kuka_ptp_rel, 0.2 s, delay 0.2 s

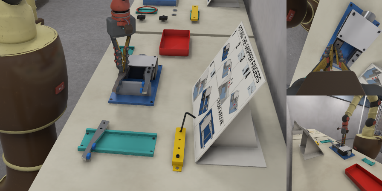R joints -6 2 40 109 0 30 -129, 453 46 91, -1 0 -100, 71 70 -1, 8. Torso joints 254. Base. Camera 984 -1097 691, -32 80 -50, 93 36 -1

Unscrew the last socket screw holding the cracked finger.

PTP_REL {A1 0.36, A2 -0.11, A3 0.04, A4 0.13, A5 0.75, A6 -0.16, A7 -13.29}
GRIP(7.1)
